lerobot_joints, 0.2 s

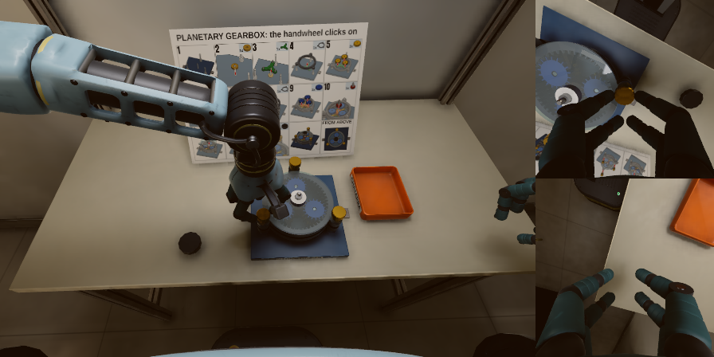R joints 6 147 -36 129 -46 45 158, 300 -432 137, 0 0 -100, 94 35 0, 27, tips 19 -22 131, 19 22 131, -19 22 131, -19 -22 131. L joints 108 19 -110 113 -79 71 -156, 363 9 96, 0 -1 -100, -42 91 0, 25, tips 18 20 131, 19 -21 131, -19 -9 126, -19 10 127. Torso joints 698. Base. Head -1 56. Camera 124 -3 536, 56 -1 -83, -2 -100 0
{"right_j1.pos": 6.5, "right_j2.pos": 146.9, "right_j3.pos": -35.6, "right_j4.pos": 129.4, "right_j5.pos": -45.8, "right_j6.pos": 45.3, "right_j7.pos": 157.6, "right_grip.pos": 25, "right_thumb_x.pos": 18.6, "right_thumb_y.pos": -21.8, "right_thumb_z.pos": 131.3, "right_index_x.pos": 18.6, "right_index_y.pos": 21.7, "right_index_z.pos": 131.1, "right_middle_x.pos": -18.6, "right_middle_y.pos": 21.9, "right_middle_z.pos": 131.3, "right_ring_x.pos": -18.6, "right_ring_y.pos": -21.8, "right_ring_z.pos": 131.0, "left_j1.pos": 108.4, "left_j2.pos": 19.1, "left_j3.pos": -110.1, "left_j4.pos": 112.9, "left_j5.pos": -78.7, "left_j6.pos": 70.6, "left_j7.pos": -156.5, "left_grip.pos": 22, "left_thumb_x.pos": 18.2, "left_thumb_y.pos": 20.1, "left_thumb_z.pos": 130.9, "left_index_x.pos": 18.6, "left_index_y.pos": -21.0, "left_index_z.pos": 131.5, "left_middle_x.pos": -18.6, "left_middle_y.pos": -8.5, "left_middle_z.pos": 126.4, "left_ring_x.pos": -18.6, "left_ring_y.pos": 10.0, "left_ring_z.pos": 126.6, "t1.pos": 697.7, "forward.pos": 0.0, "left.pos": 0.0, "turn_left.pos": 0.0, "pan.pos": -1.3, "tilt.pos": 55.6}

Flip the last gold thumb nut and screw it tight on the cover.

{"right_j1.pos": 6.5, "right_j2.pos": 146.9, "right_j3.pos": -35.7, "right_j4.pos": 129.5, "right_j5.pos": -45.8, "right_j6.pos": 45.3, "right_j7.pos": 157.5, "right_grip.pos": 25, "right_thumb_x.pos": 18.7, "right_thumb_y.pos": -21.9, "right_thumb_z.pos": 131.3, "right_index_x.pos": 18.6, "right_index_y.pos": 21.7, "right_index_z.pos": 131.2, "right_middle_x.pos": -18.6, "right_middle_y.pos": 22.2, "right_middle_z.pos": 131.1, "right_ring_x.pos": -18.6, "right_ring_y.pos": -21.7, "right_ring_z.pos": 131.0, "left_j1.pos": 109.8, "left_j2.pos": 19.8, "left_j3.pos": -111.2, "left_j4.pos": 114.6, "left_j5.pos": -78.3, "left_j6.pos": 69.5, "left_j7.pos": -134.6, "left_grip.pos": 31, "left_thumb_x.pos": 18.2, "left_thumb_y.pos": 24.6, "left_thumb_z.pos": 131.0, "left_index_x.pos": 18.6, "left_index_y.pos": -24.9, "left_index_z.pos": 131.0, "left_middle_x.pos": -18.6, "left_middle_y.pos": -21.7, "left_middle_z.pos": 130.0, "left_ring_x.pos": -18.6, "left_ring_y.pos": 22.1, "left_ring_z.pos": 130.1, "t1.pos": 697.7, "forward.pos": 0.0, "left.pos": 0.1, "turn_left.pos": 0.0, "pan.pos": -1.2, "tilt.pos": 55.5}
